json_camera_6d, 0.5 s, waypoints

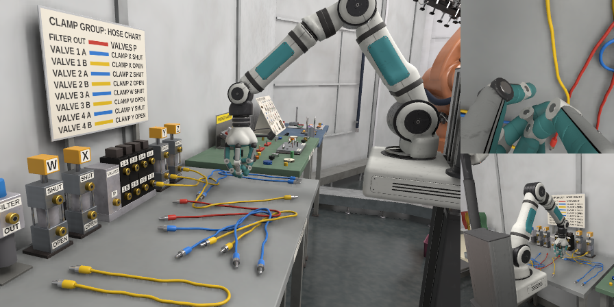R 37 62 1131, 2 99 12, -78 9 -62, 24, tips 0 -16 147, -20 7 93, 16 21 146, -10 13 147, 12 4 124. Base. Camera 393, 1 -98 -22
{"arm": {"position": [0.037, 0.062, 1.131], "rotation": [0.630, 0.083, -0.772, -0.776, 0.087, -0.624], "gripper": 0.024, "thumb": [0.000, -0.016, 0.147], "index": [-0.020, 0.007, 0.093], "middle": [0.016, 0.021, 0.146], "ring": [-0.010, 0.013, 0.147], "little": [0.012, 0.004, 0.124]}, "base": [0.000, 0.000, 0.000]}

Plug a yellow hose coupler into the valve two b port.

{"arm": {"position": [0.085, 0.065, 1.118], "rotation": [0.919, -0.130, -0.372, -0.338, 0.223, -0.914], "gripper": 0.024, "thumb": [0.000, -0.016, 0.147], "index": [-0.020, 0.007, 0.094], "middle": [0.016, 0.021, 0.146], "ring": [-0.010, 0.014, 0.147], "little": [0.013, 0.004, 0.124]}, "base": [0.000, 0.000, 0.000]}
